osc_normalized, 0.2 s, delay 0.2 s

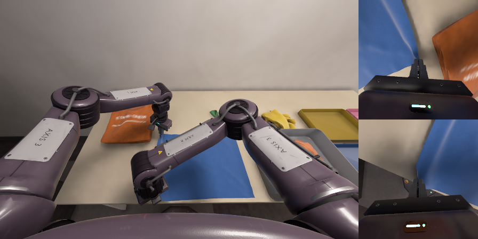R 239 109 56, 4 10 -99, 49 -87 -7, 2. L 557 107 55, -2 9 -100, 49 87 7, 2. Base. Head 0 50. Camera 133 1 682, 64 0 -77, 0 -100 0

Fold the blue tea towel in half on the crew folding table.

[-0.006, -0.030, 0.080, 0.049, 0.013, -0.196, 1.00, 0.007, -0.033, 0.076, 0.048, -0.028, 0.210, 1.00, 0.000, 0.000, 0.000, 0.000, 0.000]
